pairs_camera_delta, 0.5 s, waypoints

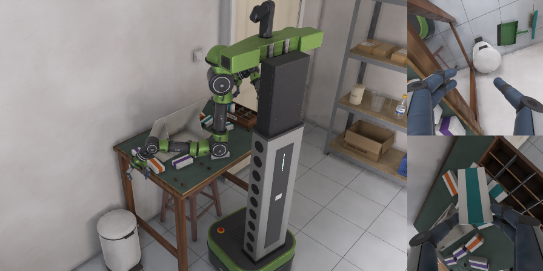R 161 -273 2493, -37 72 59, 93 27 25, 49, tips 0 -32 144, 12 33 146, -12 33 146. L -358 228 2083, -12 75 65, -94 13 -32, 65, tips 0 42 146, 12 -40 146, -12 -40 147. Base. Camera 2168, 0 -83 -55

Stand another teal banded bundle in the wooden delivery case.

R: position x=-1 y=-61 z=+79 rotation rx=-36.9 ry=+17.7 rz=+14.7 grip=-15 thumb thumb_x=+0 thumb_y=+27 thumb_z=-8 index index_x=+0 index_y=-24 index_z=-6 middle middle_x=+0 middle_y=-24 middle_z=-6 | L: position x=+0 y=+0 z=+0 rotation rx=+0.1 ry=+0.0 rz=+0.0 grip=+1 thumb thumb_x=+0 thumb_y=+0 thumb_z=+0 index index_x=+0 index_y=+0 index_z=+0 | base forward=+0 left=+0 turn_left=+0.0
